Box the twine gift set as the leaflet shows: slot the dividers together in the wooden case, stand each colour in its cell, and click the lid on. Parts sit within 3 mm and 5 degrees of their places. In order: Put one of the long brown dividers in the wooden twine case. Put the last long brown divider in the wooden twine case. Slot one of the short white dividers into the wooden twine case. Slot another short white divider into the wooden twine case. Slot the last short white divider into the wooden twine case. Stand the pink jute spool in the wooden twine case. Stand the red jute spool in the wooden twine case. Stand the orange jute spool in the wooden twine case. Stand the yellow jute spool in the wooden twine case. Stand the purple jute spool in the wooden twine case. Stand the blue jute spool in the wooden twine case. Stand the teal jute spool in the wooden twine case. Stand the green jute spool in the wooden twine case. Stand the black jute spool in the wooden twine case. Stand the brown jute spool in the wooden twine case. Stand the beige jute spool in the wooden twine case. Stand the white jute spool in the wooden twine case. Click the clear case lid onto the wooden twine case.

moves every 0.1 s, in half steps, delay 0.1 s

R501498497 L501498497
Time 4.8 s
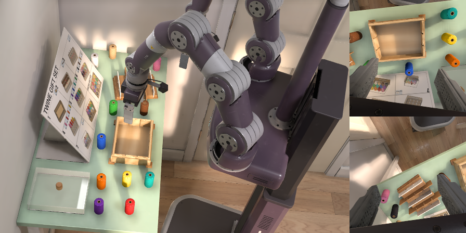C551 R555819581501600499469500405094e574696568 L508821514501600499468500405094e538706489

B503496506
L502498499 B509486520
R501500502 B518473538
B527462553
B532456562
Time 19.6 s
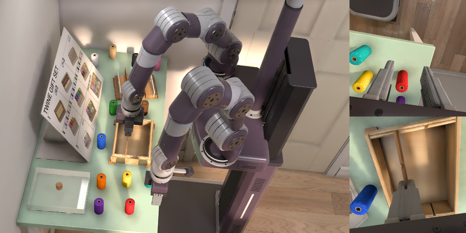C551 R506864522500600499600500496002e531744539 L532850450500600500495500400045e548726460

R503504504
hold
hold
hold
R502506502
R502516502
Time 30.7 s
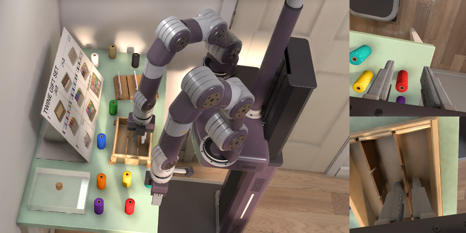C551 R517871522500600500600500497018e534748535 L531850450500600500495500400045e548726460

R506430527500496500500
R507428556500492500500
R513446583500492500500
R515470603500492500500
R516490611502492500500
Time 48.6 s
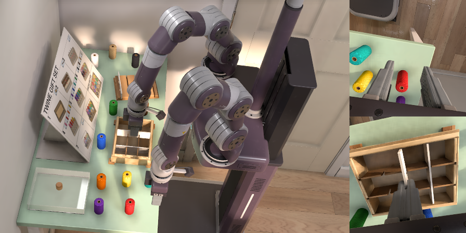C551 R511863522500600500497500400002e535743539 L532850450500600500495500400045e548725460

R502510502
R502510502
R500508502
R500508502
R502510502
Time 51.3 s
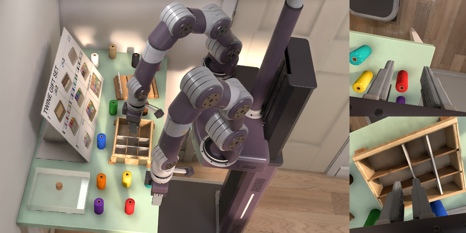C551 R510860526500600500477500403018e535741542 L532850450500600500495500400045e548725460

R482484581500540500500
R479492588502538500500
R479496588502538500500
R481498588502538500500
R481498588502538500500
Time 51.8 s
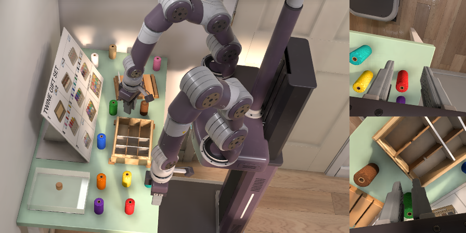C551 R505857547500600499444500417018e533737555 L532850450500600500495500400045e548725460

R481500586502538500500
R481500586500540502500
R479498588500540502500
R479498586502540502500
R479504588502538500500
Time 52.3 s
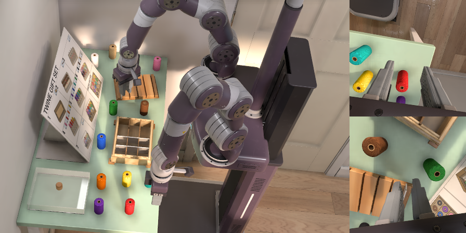C551 R499857570500600499417499444018e529738572 L532850450500600500495500400045e548725460

R479510590502538500500
R483516579502538500500
R488524562502538502500
R493530538502534502500
R496530519502530502500
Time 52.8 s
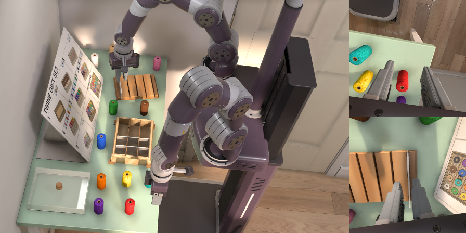C551 R495862587500600499403500475018e525743583 L532850450500600500495500400045e548725460

R499520506
R500506502500506502500
hold
R502498502500500500500
hold
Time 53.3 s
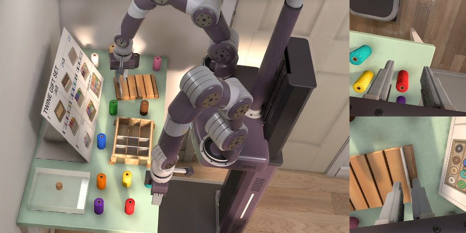C551 R494865588500600500402500482018e524745584 L532850450500600500495500400045e548725460

hold
hold
hold
R502498498
hold
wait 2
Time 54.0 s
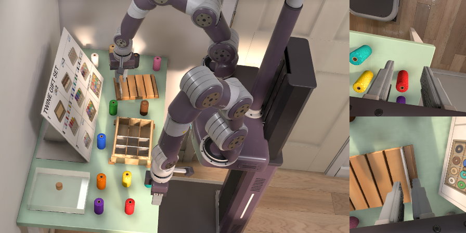C551 R494865588500600500402500482018e524745583 L532850450500600500495500400045e548725460

R500514500
R500530500
R502538500
R502532500
R502518500
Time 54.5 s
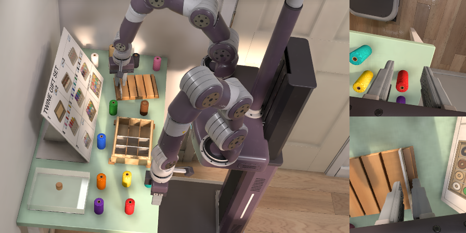C551 R494871588500600500402500482018e521750584 L531850450500600500495500400045e548725460

hold
hold
R502498500500498500482
hold
hold
hold
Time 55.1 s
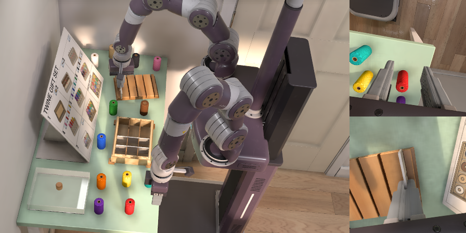C551 R494872588500600500402500481002e520751584 L532850450500600500495500400045e548725460

R502494502
R502474502
R502452500
R502440498500492500500
R503440495500484500500
